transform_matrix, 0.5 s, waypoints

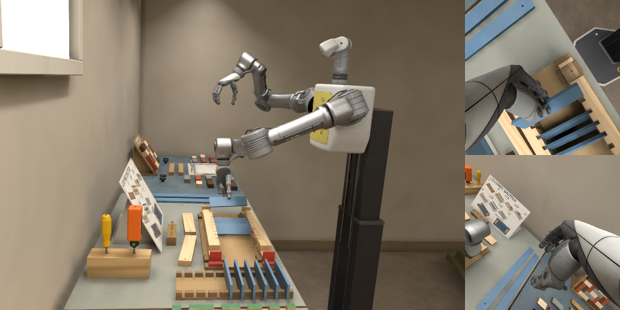R 503 -325 1365, 0 1 -100, 98 21 0, 62, tips 12 12 134, 25 90 136, 6 89 136, -11 90 131. L 500 -41 956, -8 70 -71, -1 71 70, 3, tips 17 -41 134, 26 -60 136, 7 -61 135, -12 -47 60. Base. Camera 748 1664 1475, -14 -97 -18, -99 14 6
right matrix: -0.206 0.978 0.000 0.503 0.978 0.206 0.005 -0.325 0.005 0.001 -1.000 1.365; gripper: 0.062; thumb: 0.012 0.012 0.134; index: 0.025 0.090 0.136; middle: 0.006 0.089 0.136; ring: -0.011 0.090 0.131
left matrix: -0.997 -0.008 -0.077 0.500 -0.060 0.714 0.698 -0.041 0.050 0.700 -0.712 0.956; gripper: 0.003; thumb: 0.017 -0.041 0.134; index: 0.026 -0.060 0.136; middle: 0.007 -0.061 0.135; ring: -0.012 -0.047 0.060
base: 0.000 0.000 0.000

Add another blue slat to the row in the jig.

right matrix: -0.207 0.978 0.001 0.503 0.978 0.207 0.004 -0.324 0.004 0.002 -1.000 1.366
left matrix: -0.998 0.001 -0.068 0.499 -0.047 0.710 0.702 -0.040 0.048 0.704 -0.709 0.944; gripper: 0.000; thumb: 0.018 -0.054 0.130; index: 0.024 -0.052 0.133; middle: 0.007 -0.055 0.132
